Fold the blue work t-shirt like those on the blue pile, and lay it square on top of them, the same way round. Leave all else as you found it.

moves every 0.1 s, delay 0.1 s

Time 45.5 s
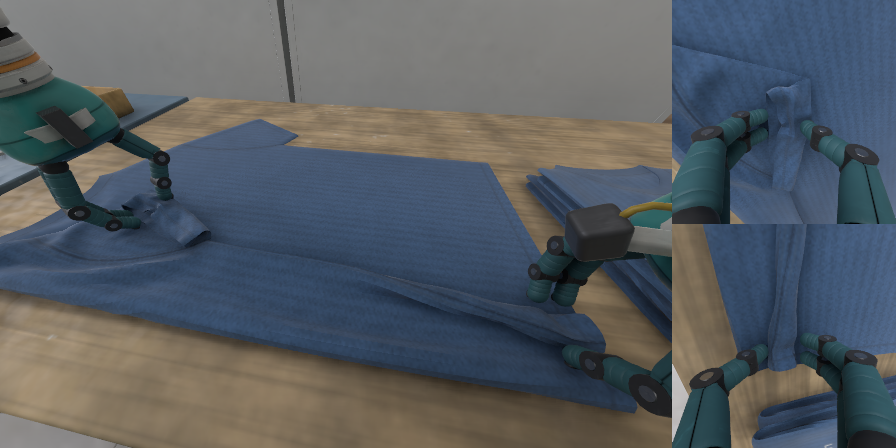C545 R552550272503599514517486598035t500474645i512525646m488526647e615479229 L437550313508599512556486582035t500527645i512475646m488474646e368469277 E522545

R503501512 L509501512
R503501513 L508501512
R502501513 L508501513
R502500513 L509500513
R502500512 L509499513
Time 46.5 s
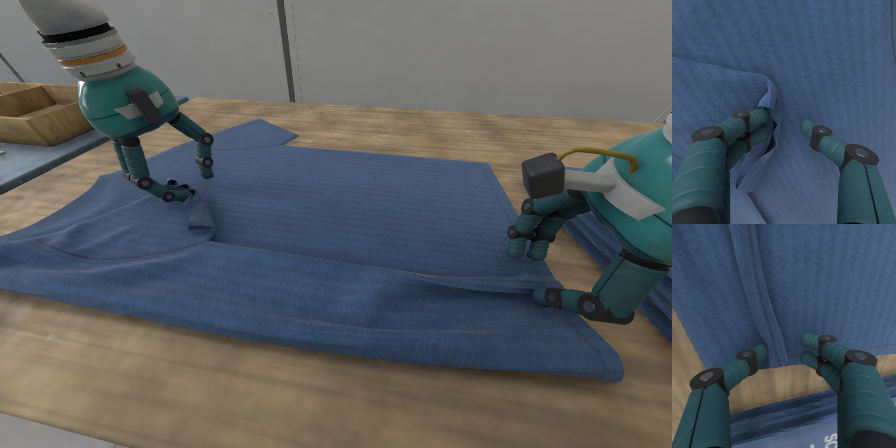C545 R555550285503599514517486598035t500474645i512525646m488526647e612478234 L446550326507599511556486582035t500527645i512475646m488474646e377481286 E522545

R502500512 L508499513
L505499508
L501500503
R500500500
hold
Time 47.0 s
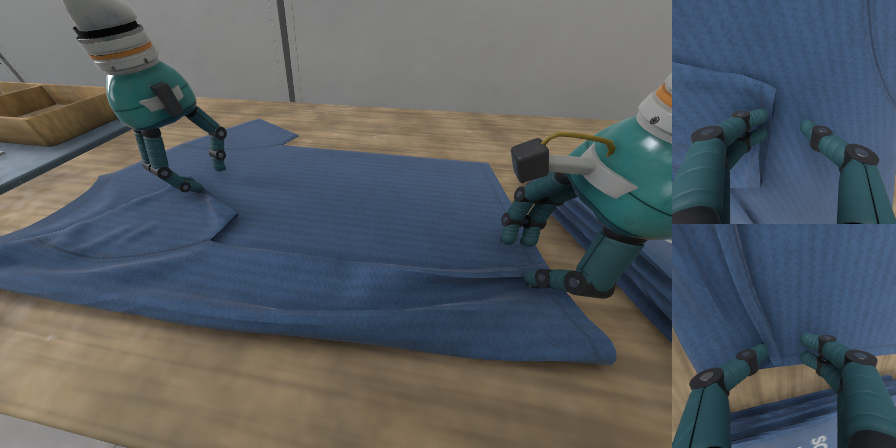C545 R555550289503599514517486598035t500474645i512525646m488526647e611478236 L449550331507599512556486582035t500527645i512475646m488474646e379483288 E522545

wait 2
R500501500499500500500t500504500i500495500m500495500
R500502499497500501500
R500503499496500501500t500504500m500495500
R500502499496500501500t500504500i500495500m500494500
R500502498496500500500t500504500i500495500m500495500
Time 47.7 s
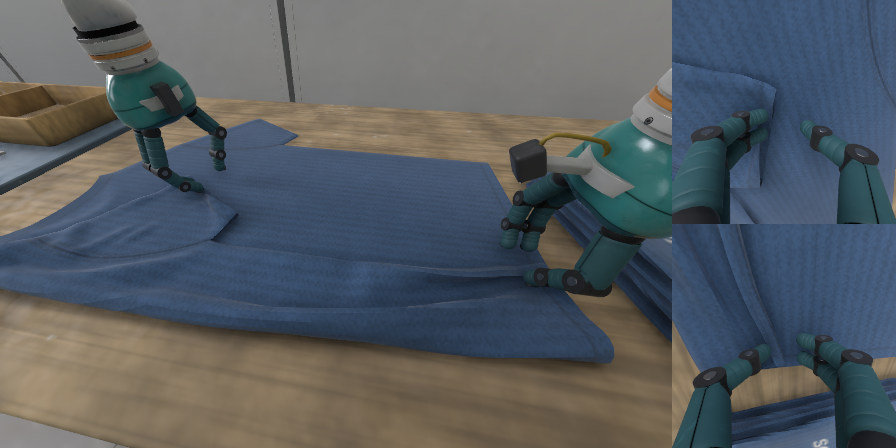C545 R555551288502600509517490598026t500477645i512521646m488521647e611479236 L449550331507599512556486582035t500527645i512475646m488474646e379483288 E522545

R501502498497500500500t500504500i500495500m500494500
R501503498496500501500t500505500i500495500m500494500
R501502497496500501500t500504500i500495500m500494500
R500502495496500500500t500504500i500495500m500494500
R499502494497500500500t500504500i500495500m500494500
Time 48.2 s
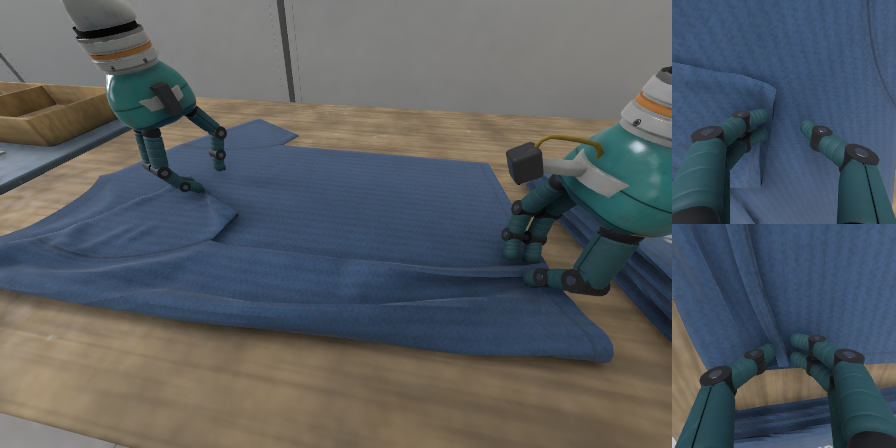C545 R555552287501600502517497598012t500484645i512514647m488513647e610479237 L449550331507599512556486582035t500527645i512475646m488474646e379483288 E522545

R499501495t500504501i500495500m500494500
Rt500503501i500495500m500494500
Rt500503501i500495500m500494500
Rt500505500i500495500m500494499
Rt500505500i500494500m500494499
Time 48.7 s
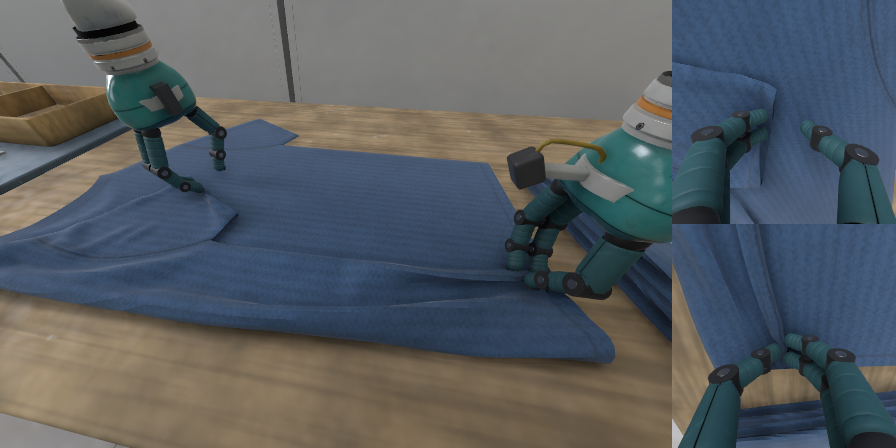C545 R555552285501600500517499599000t500490646i512508647m488506648e610479237 L449550331507599512556486582035t500527645i512475646m488474646e379483288 E522545

Rt500504500i500494500
Rt500502499i500495499m500497499
Rt500509497i500493497m500492497
Rt500516492i500487493m500486493
Rt500524487i500482490m500480490
Rt500525486i500481490m500479489
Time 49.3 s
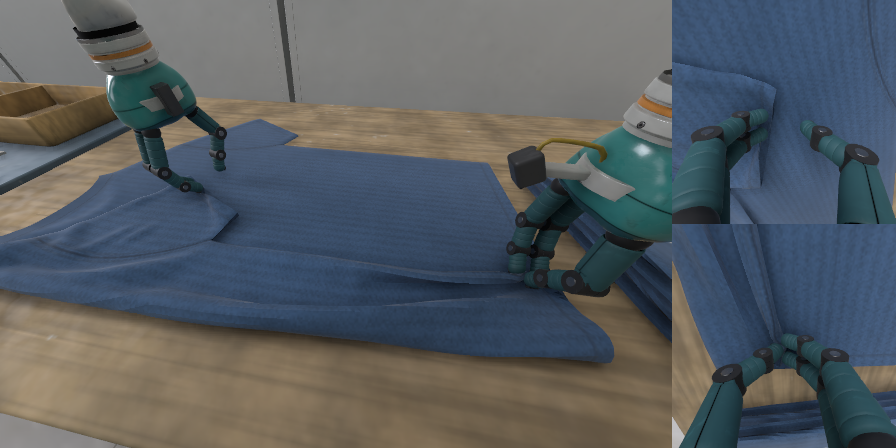C545 R555552285501600500517500599000t500491646i512504647m488504648e610479237 L449550331507599512556486582035t500527645i512475646m488474646e379483288 E522545

R500502501500500500500
hold
hold
R500497499
R499493497
R498491496
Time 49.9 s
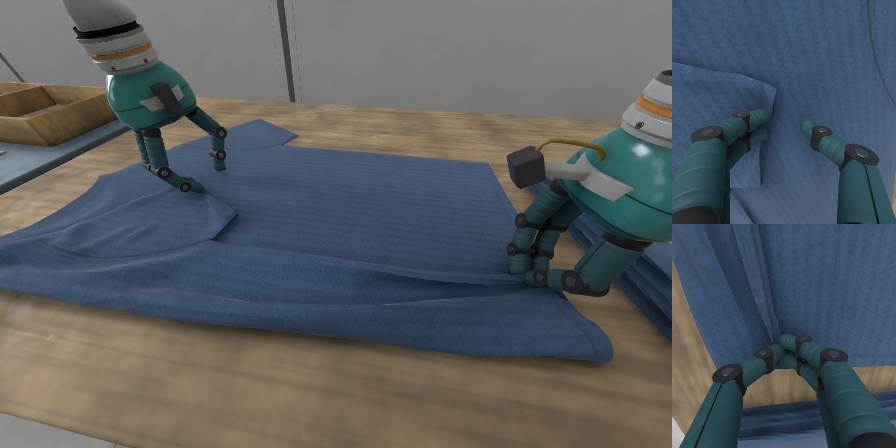C545 R555551285501600500517500599000t500492646i512502646m488504648e611478237 L449550331507599512556486582035t500527645i512475646m488474646e379483288 E522545

R498491495
R499491494
R499491494
R498492493
R497494493
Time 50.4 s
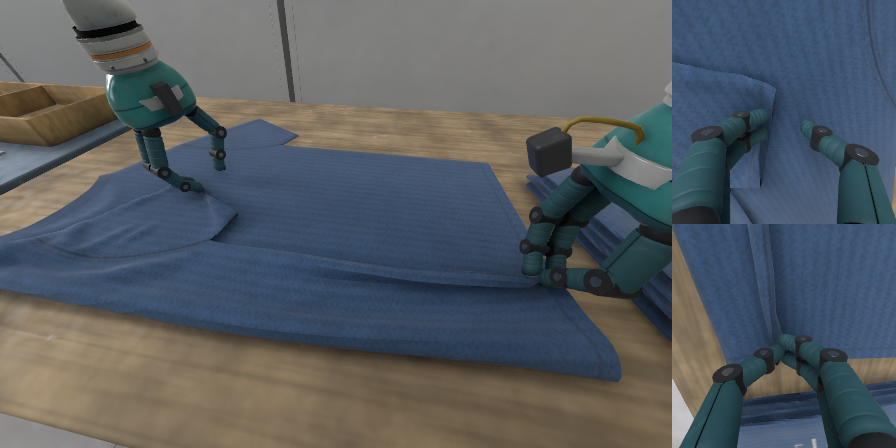C545 R554546282501600501517499599000t500492646i512502646m488504648e612476236 L449549331507599512556486582035t500527645i512475646m488474646e379483288 E522545

R498497495
hold
R500500500
hold
hold
R500497497
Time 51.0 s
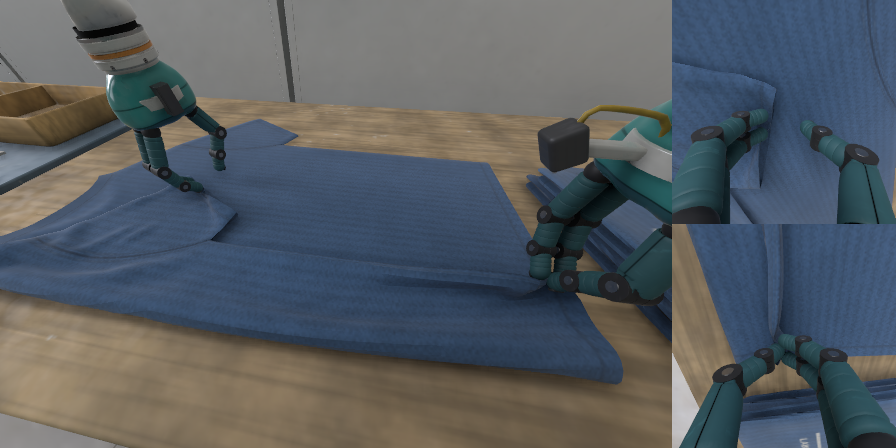C545 R553545280501600500517500599000t500492646i512502646m488504648e612475235 L449550331507599512556486582035t500527645i512475646m488474646e379483288 E522545

R499494493e503493498
R498490487
R497488483t500523487
R496488481
R495491480
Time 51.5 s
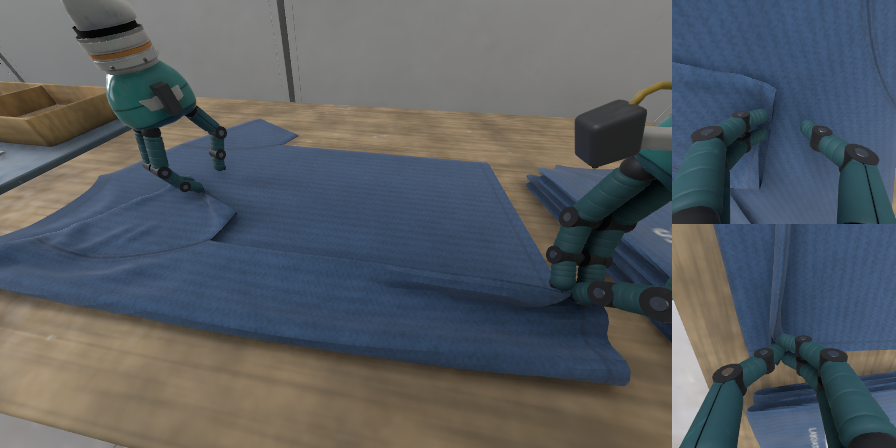C545 R552540273501600501517499599000t500492646i512502646m488504648e614472233 L449549331508599512556486582035t500527645i512475646m488474646e379483288 E522545

R494493479
R494494478
R495495478
R495496479
R496497483
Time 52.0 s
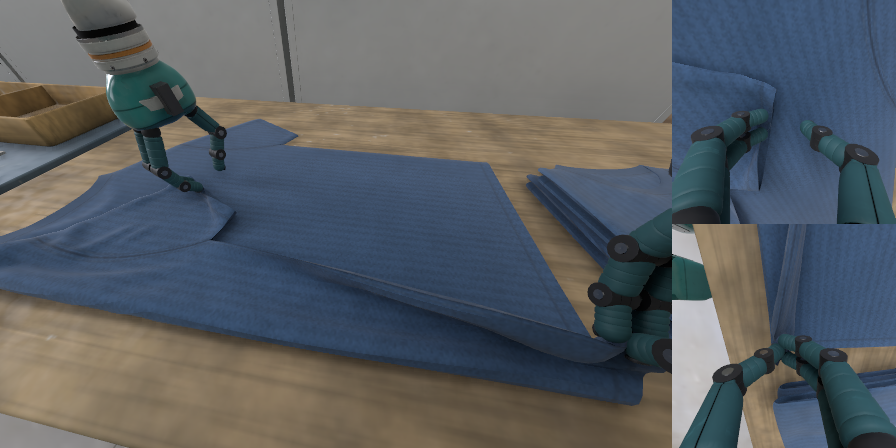C545 R549537261501600501517499599000t500492646i512502646m488504648e616471230 L449549331507599512556486582035t500527645i512475646m488474646e379483288 E522545

R498499488499500500500
R500503495497500500500
R501507501496500501500
R502511506494500501500
R503514509492500501500
